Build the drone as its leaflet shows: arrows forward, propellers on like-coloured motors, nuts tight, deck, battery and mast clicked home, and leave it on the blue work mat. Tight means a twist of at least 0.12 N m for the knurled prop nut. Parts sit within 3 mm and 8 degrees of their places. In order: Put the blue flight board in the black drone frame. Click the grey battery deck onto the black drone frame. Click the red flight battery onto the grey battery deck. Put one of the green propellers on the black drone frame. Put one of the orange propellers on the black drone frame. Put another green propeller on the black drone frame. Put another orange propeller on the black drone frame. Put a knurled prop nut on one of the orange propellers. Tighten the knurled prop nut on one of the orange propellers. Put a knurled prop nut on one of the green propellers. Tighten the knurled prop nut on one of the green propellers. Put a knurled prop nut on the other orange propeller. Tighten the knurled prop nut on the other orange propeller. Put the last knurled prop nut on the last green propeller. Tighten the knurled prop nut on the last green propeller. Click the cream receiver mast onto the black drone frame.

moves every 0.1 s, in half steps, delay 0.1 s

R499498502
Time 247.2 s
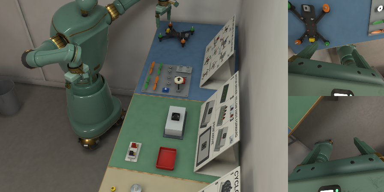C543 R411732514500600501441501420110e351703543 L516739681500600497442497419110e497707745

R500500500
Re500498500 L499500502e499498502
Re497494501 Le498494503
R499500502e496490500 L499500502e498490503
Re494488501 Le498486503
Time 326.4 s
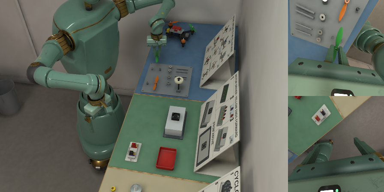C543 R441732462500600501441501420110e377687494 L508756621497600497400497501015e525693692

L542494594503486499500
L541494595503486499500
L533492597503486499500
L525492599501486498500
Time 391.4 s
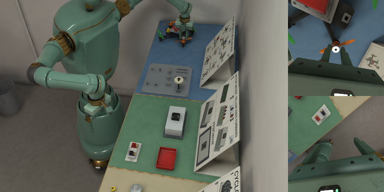C543 R441732462500600501441501420110e377687494 L551768675503600501596497471030e501700727

hold
L499498502500500500497
hold
L500498500500500500497
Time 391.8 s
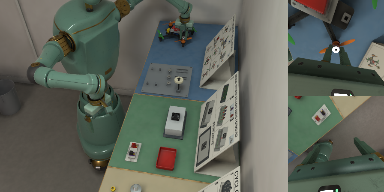C543 R441732462500600501441501420110e377687494 L551768675503600501596498471024e501700727

hold
hold
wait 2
L500500500500540500500
L500500500500582500500
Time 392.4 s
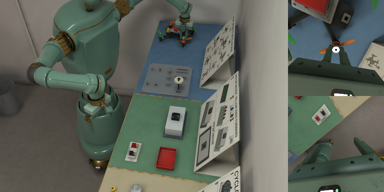C543 R441732462500600501441501419110e377687494 L550768675503600501592498460023e501700727

L500500500498598499500
L500500500498596499500
L500500500500598500500
L500500500500598500500
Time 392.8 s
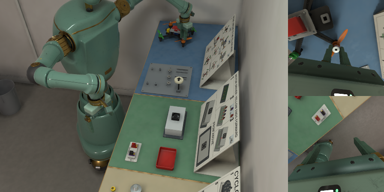C543 R440732462500600501441501420110e377687494 L549768676502600498542497409023e501700727

L500498500500598500500
L500498500500598500500
L501498498500598500500e501508503
L500498500500592500500
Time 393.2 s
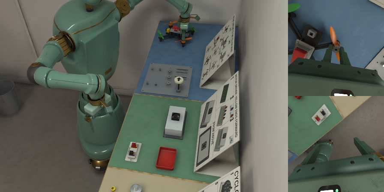C543 R441732462500600501441501420110e377687494 L549768678500600497470497405023e501701727

L498498499498556499500
L498500499500520500500
hold
hold
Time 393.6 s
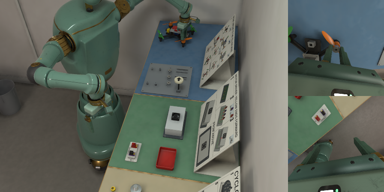C543 R441731462500600501441501420110e377687494 L550768678500600497447497415023e501701727

L500500500500540500500
L500500500498580499500
L500500500498596499500
L499500502500590500500
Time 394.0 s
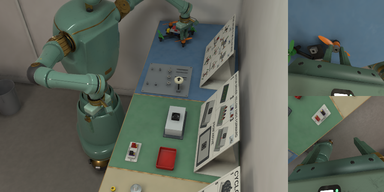C543 R441732462500600501441501420110e377687494 L551768679498600497414497449022e501701727

L499498502500558500500
L499498502500520500497
hold
hold
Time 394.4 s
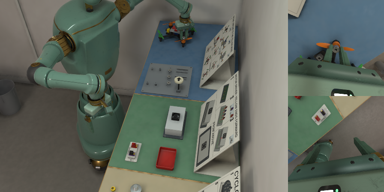C543 R441732462500600501441501420110e377687494 L551768679498600497404497473021e501701727

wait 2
L499500502500500500494
L499500502500502500500
L499498502500512500494
L499498502500522500500
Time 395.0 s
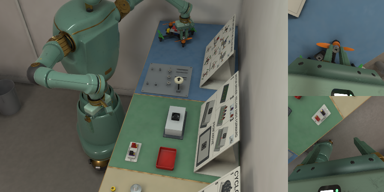C543 R441732462500600501441501420110e377687494 L551768679498600497403497474021e501701727

L499498502500526500500
L499498502501526498500
L500498500501516498500
hold
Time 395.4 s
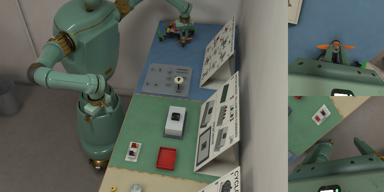C543 R441732462500600501441501420110e377687494 L552768679497600498400497492021e501701727

hold
L499498502500514500500
L499498502500528500500
L499498502500532500500
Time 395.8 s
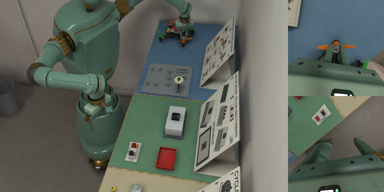C543 R441732462500600501441501419110e377687494 L552768679497600498400497500021e501701727

L499498502500530500500
L499498502500518500500
hold
hold
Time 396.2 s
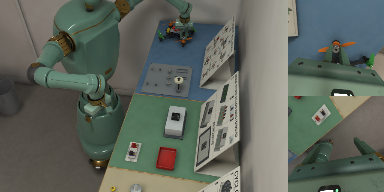C543 R441732462500600501441501420110e377687494 L552768679497600499402497517021e501701727

L499498502500514500500
L499498502500528500500
L499498502500532500500
L499498502500530500500
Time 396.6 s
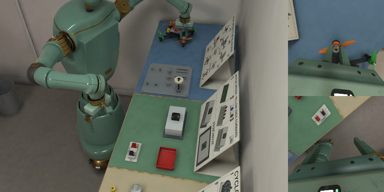C543 R441732462500600501441501420110e377687494 L552768679497600499404497527021e501701727

L500498500500518500500
L500498500500506500500
hold
hold
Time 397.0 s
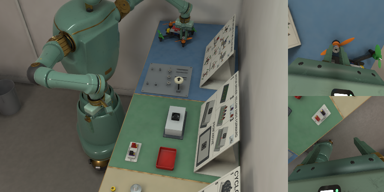C543 R441732462500600501441501419110e377687494 L553768679496600500409497540021e501701727

L497498501500514500500
L497498501500528500500
L500498500500532500500
L500498500500530500500
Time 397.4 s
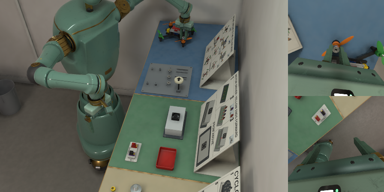C543 R441732462500600501441501420110e377687494 L553768679496600500416497554021e501701727

L500498500500520500500
hold
hold
L500498500498514499500
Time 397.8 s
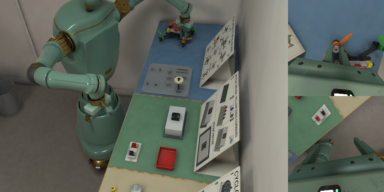C543 R441732462500600501441501419110e377687494 L553768679496600501421497561021e501701727

L500498500498528499500
L500498500500534500500
L500498500501532498504
L498498499501520498500
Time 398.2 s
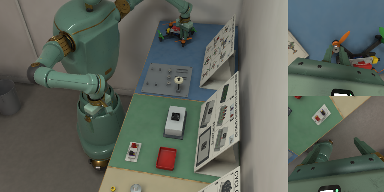C543 R441732462500600501441501419110e377687494 L554768678497600501436497577022e501701727

hold
hold
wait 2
L500498500499500502490
L500498500499502502500
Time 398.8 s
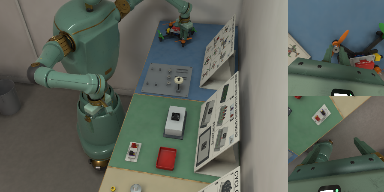C543 R441732462500600501441501420110e377687494 L554768678497600502438497579022e501701727

L500500500500508500500
L500500500500514500500
hold
L500500500500504500500
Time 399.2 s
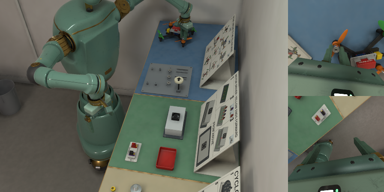C543 R440732462500600501441501420110e377687494 L554768678496600501443497582022e501701727

hold
hold
L497500501500502500515
L497500501500502500509
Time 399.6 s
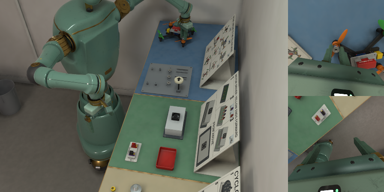C543 R441732462500600501441501420110e377687494 L554768678496600502444497583037e501701727

L500498500
hold
hold
hold
Re499492502 L499490502e499488502
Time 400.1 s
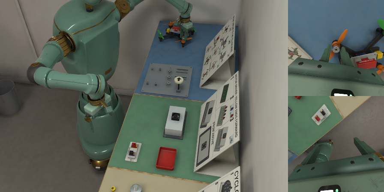C543 R441732462500600501441501420110e377687494 L554768678496600502444497583031e501701727

L499480502
L499470502
L498466499
L500464500
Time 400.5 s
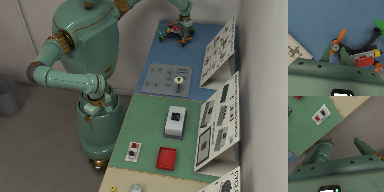C543 R440732462500600501441501420110e377686494 L553763678497600501444497583031e501699728

L499468502
L499480502
hold
hold
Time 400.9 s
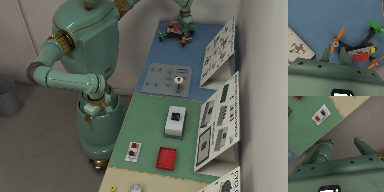C543 R440732462500600501441501420110e377686494 L554757678497600502444497583031e500698728

hold
L494492491
L490486479500498500500
L487490465498488499500
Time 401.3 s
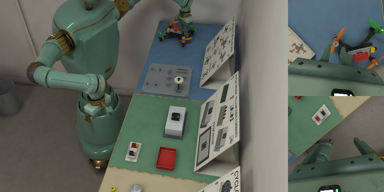C543 R441732462500600501441501420110e377686494 L553757677496600502444497583031e501699728

L482498453500478500500
L477504443500470500500
L474506436500466500500
L472506432500464500500
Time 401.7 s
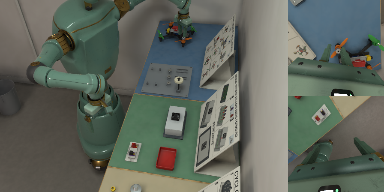C543 R441732462500600501441501420110e377686494 L549756666497600501430497571031e506705723

L472506432500464500500
L471506434500466500500
L471506434500466500500
L473506435500464500500
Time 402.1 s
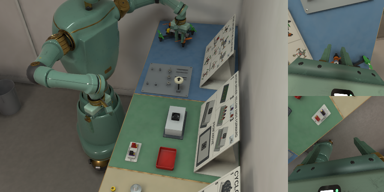C543 R441732462500600501441501420110e377686494 L542758652497600500414497551031e513712714

L473506435500464500500
L474506433500464500500
L474506433499464502500
L472506432497464501500
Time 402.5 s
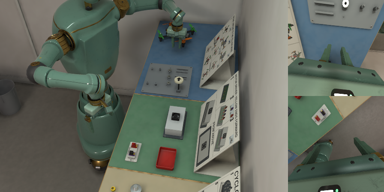C543 R441732462500600501441501420110e377686494 L536759638497600500403497526031e519717703

L474506433498464499500
L473506435500464500500
L473508435500464500500
L474514436500466500500
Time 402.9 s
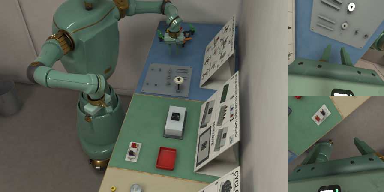C543 R441732462500600501441501420110e377686494 L530761623497600499400497499031e524719690

L475524439498468499500
L481542455498480499500
L488556474
L495554490
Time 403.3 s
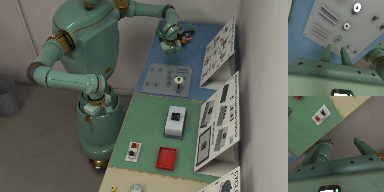C543 R441732461500600501441501420110e377686494 L525766612498600498402498480031e526722681

L497540498
L499520502
L499506502
hold
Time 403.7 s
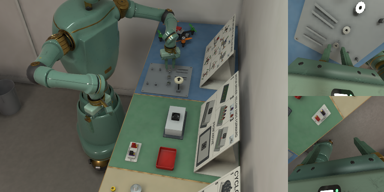C543 R441732462500600501441501419110e377686494 L524775611498600498402498480031e524728680

hold
L499510502
L499522502
L499526502
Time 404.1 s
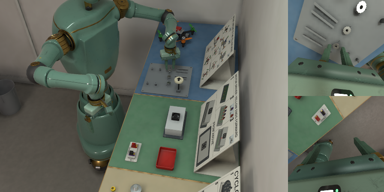C543 R441732462500600501441501420110e377686494 L524778611498600498402497480031e524729681

L499524502
L497514501
hold
L500500500
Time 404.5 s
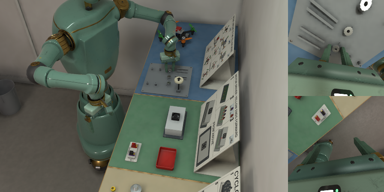C543 R441732462500600501441501420110e377686494 L524781611498600498402498480031e523731681

L500500500500500500495
hold
L499498502500500500495
L499498502500500500495
hold
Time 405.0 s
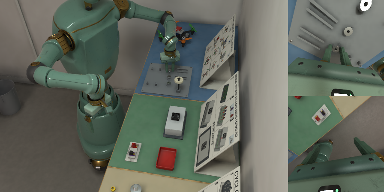C543 R441732462500600501441501420110e377686494 L524781611498600498402497480026e523731681

L500500500500500500495
hold
L500500500500500500495
L500500500500500500495
hold
L499500502500500500504
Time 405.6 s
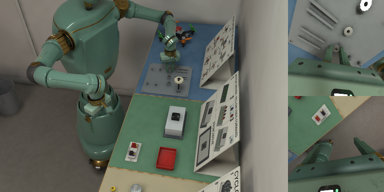C543 R441732462500600501441501420110e377686494 L524781611498600498402497480021e523731681

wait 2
L500484500
L500466500
L498448499500494500500
L500438500500488500500e511470498
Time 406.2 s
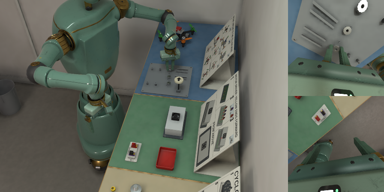C543 R441732462500600501441501420110e377686494 L524775611498600498402497479021e524727681

L504432505500478500500
L506436516500468500500
L511444531500462500500
L517460544501464503500
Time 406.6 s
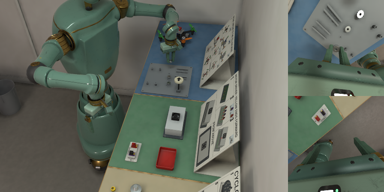C543 R441732462500600501441501420110e377686494 L525762614499600497409498458021e526718683

L524474556499464502500
L525486561500464500500
L527490565500462500500
L527494565502462501500
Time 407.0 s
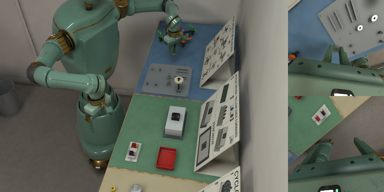C543 R441732462500600501441501420110e377686494 L530758626499600496424497435021e523713696

L527496565502464501500
L527496562500464500500
L527496562500464500500
L528496563501464498500
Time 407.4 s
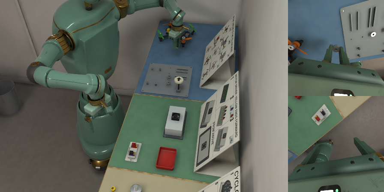C543 R441732462500600501441501420110e377686494 L536757640500600496445497416021e518709708

L528496563501464498500
L527494565500464500500
L527494562500464500500
L525494561502464501500
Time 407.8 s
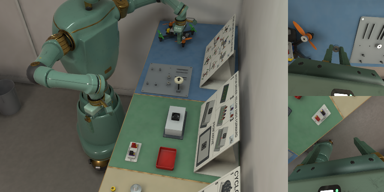C543 R441732462500600501441501420110e377686494 L541756653501600496470497405021e511706717

L527496562502462501500
L527496562501464498500
L528496563501464498500
L527494565500464500500
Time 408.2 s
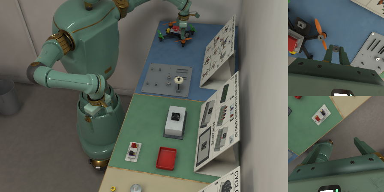C543 R441732462500600501441501420110e377686494 L547755666502600497497497400021e506703723

L528494563500462500500
L528496563501464498500
L527496562501464498500
L527496562500464500500
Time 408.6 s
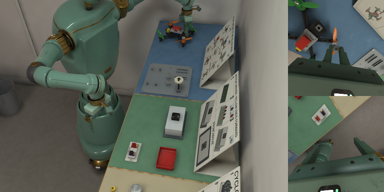C543 R441732462500600501441501420110e377686494 L554754679502600498525497403021e501701727

L528496563500462500500
L528496563501462498500
L528496563501464498500
L528494563500464500500
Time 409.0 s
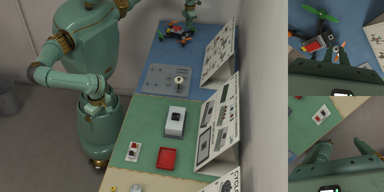C543 R441732462500600501441501420110e377686494 L560754692503600498551497414021e499700729

L527494562500464500500
L527498562501464498500
L527502565501464498500
L526508559501466498500
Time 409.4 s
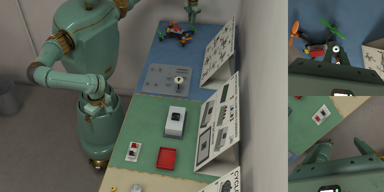C543 R441732462500600501441501420110e377686494 L566753705503600499572497431021e499700729

L520524546501470498500
L514538530501478498500
L506542513
L501538503500498500500
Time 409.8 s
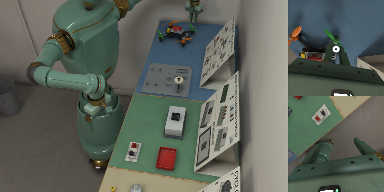C543 R441732462500600501441501420110e377686494 L570759712503600500583497444021e500700728

L499522502
hold
hold
hold
hold
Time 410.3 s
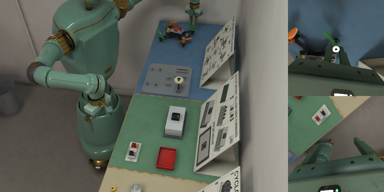C543 R441732462500600501441501420110e377686494 L570763712503600500583497444021e501701728

hold
L498502499
L498506499
L500508500
L499508502
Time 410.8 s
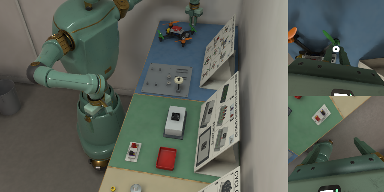C543 R441732462500600501441501420110e377686494 L570765712503600500583497444021e501701728

L497508501
L497506501
L500506500
L500504500
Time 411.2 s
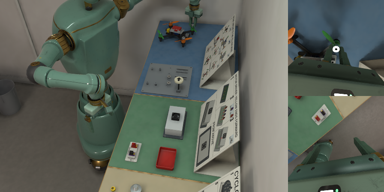C543 R441732462500600501441501420110e377686494 L570766712503600500583497444021e501701728

hold
hold
hold
L499502502500516500500
L497502501500534500500
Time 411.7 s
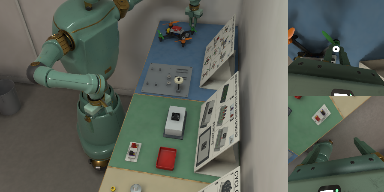C543 R440732462500600501441501420110e377686494 L570766712503600500580497440021e501701728

L497502501500562500500
L497502501500586500500
L499502502500596500500
L499502502500598500500
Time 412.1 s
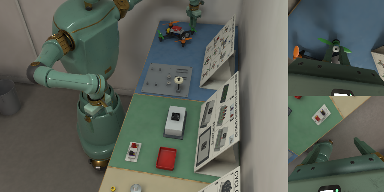C543 R440732462500600501441501420110e377686494 L569766713503600498535497407021e501701728

L499502502502600501500
L499502502502598501500
L499502502500598500500
L500502500500598500500
